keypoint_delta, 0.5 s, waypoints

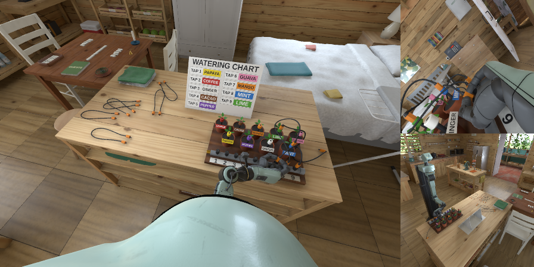R 361 654 357, 66 18 73, 75 0 -67, 1, tips 24 42 129, 24 69 130, 8 54 75, -13 52 67. Base. Camera 1548, 0 79 61, 100 0 0

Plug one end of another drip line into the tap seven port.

R497496496503512495496512501t500504498i501497499m500500500r500500500 B500500500
